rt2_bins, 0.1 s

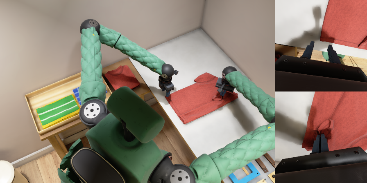R 849 -46 56, 0 0 -100, -27 96 0, 3. L 618 237 61, -2 -3 -100, -35 -94 4, 44. Base. Camera -273 -394 1620, 41 41 -82, 67 -74 -4

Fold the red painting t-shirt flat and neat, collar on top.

0 128 130 129 128 128 121 252 128 128 128 128 128 128 153 128 128 128
